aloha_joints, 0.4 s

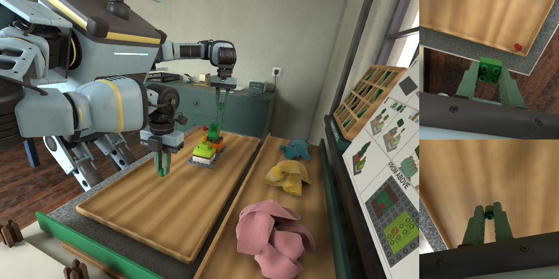R joints 96 48 -82 121 73 -90 -20, 418 -194 46, 0 0 -100, 100 3 0, 15. L joints 127 63 -99 123 93 -87 -28, 427 286 153, 0 0 -100, -100 -4 0, 31. Torso joints 386. Base. Camera 721 -639 373, -32 86 -39, 93 37 7
[2.221, 1.099, -1.729, 2.140, 1.620, -1.512, -0.497, 0.28, 1.676, 0.833, -1.436, 2.108, 1.270, -1.565, -0.344, 0.13, 0.386, 0.000, 0.000, 0.000]

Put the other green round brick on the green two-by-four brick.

[2.221, 1.099, -1.729, 2.140, 1.620, -1.512, -0.497, 0.00, 1.719, 0.827, -1.399, 2.124, 1.330, -1.616, -0.330, 0.00, 0.386, 0.000, 0.000, 0.000]
